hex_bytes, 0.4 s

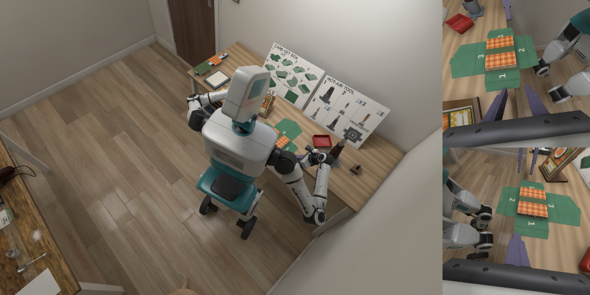R 431 1330 733, -41 78 47, 74 -1 67, 0. L 213 1328 984, 37 84 -41, -74 0 -67, 48. Base. Camera 1365, -1 85 52, 100 1 0

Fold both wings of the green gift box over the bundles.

7ED7FE7F1800800800FFB7AB8427E28028D47FFFFF800800800
